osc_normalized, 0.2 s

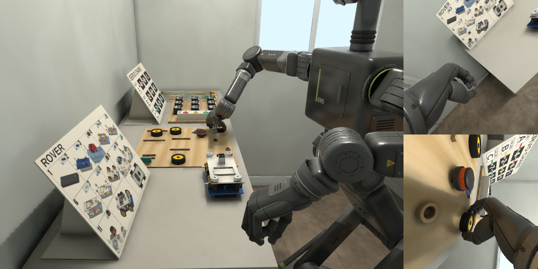R 281 -538 26, -51 -49 -71, 69 -72 0, 48, tips 15 16 124, 24 79 125, 7 79 125, -10 40 61, -21 39 55. L 428 381 152, 0 0 -100, -91 42 0, 5, tips 15 -37 124, 24 -56 125, 6 -57 125, -10 -40 66, -22 -39 60. Base. Camera 641 809 551, -18 -91 -38, -98 20 0

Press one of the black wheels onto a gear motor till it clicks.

[-0.001, -0.001, 0.067, 0.000, 0.000, 0.000, 0.31, 0.000, 0.000, 0.000, 0.000, 0.000, 0.000, 0.000, 0.000, 0.000, 0.000, 0.000, -0.008, -0.001, 0.000, -0.006, 0.000, 0.000, 0.000, 0.000, 0.000, 0.000, 0.89, 0.000, 0.000, 0.000, 0.000, 0.000, 0.000, 0.000, 0.000, 0.000, 0.000, 0.000, 0.000, 0.000, 0.000, 0.000, 0.000, 0.000, 0.000]
